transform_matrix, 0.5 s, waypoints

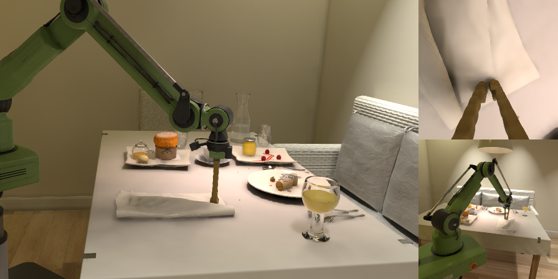R 313 -798 18, 0 0 -100, 87 49 0, 4. Camera -790 -1472 499, 82 53 -22, 55 -83 6
matrix: -0.493 0.870 0.001 0.313 0.870 0.493 0.000 -0.798 -0.001 0.001 -1.000 0.018; gripper: 0.004

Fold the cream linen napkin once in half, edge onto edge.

matrix: -0.589 0.808 0.000 0.336 0.808 0.589 0.007 -0.782 0.005 0.004 -1.000 0.018; gripper: 0.007
